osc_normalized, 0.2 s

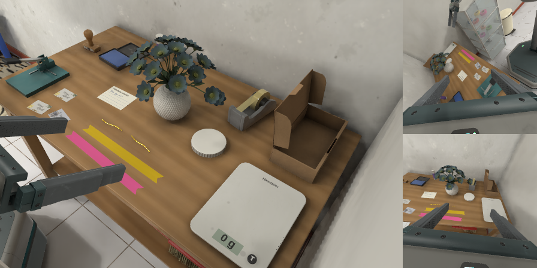R 343 -599 251, 83 -3 -56, -5 -100 -1, 128. L 539 26 287, -17 -79 -59, -77 48 -43, 128. Camera 213 -903 583, 56 41 -72, 61 -79 2

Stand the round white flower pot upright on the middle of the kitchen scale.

[0.000, 0.002, 0.130, 0.000, 0.000, 0.000, -1.00, 0.001, 0.001, 0.136, 0.000, 0.000, 0.000, -1.00]
